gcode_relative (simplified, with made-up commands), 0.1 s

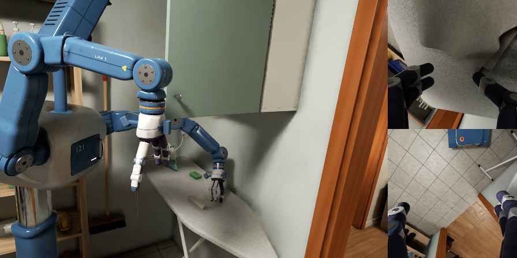R 545 -225 1327, 0 0 -100, 0 100 0, 126, tips 0 -75 146, 12 74 147, -12 74 147. L 618 414 926, 15 -54 -83, 34 81 -47, 58, tips 0 40 146, 12 -36 146, -12 -36 147. Camera 800 -769 1601, -26 93 -26, 96 29 7

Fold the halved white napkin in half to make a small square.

T2 G91 G1 X-8.3 Y-0.3 Z1.1 A0.0 B0.0 C0.0 S56.2
